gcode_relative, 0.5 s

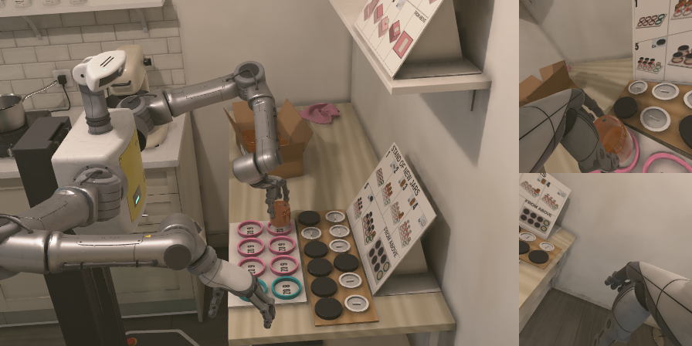R 446 -516 252, 0 0 -100, 99 -17 0, 104, tips 9 -10 133, 25 112 135, 6 113 135, -11 113 131. L 539 107 93, 11 -5 -99, -50 -87 -1, 41, tips 12 -12 134, 17 -91 136, 7 -49 68, -11 -46 60. Base. Camera 539 -1391 1101, -3 86 -50, 100 1 -5

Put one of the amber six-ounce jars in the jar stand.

T2 G91 G1 X-1.5 Y0.2 Z-25.5 A-0.4 B1.1 C0.0 S26.3
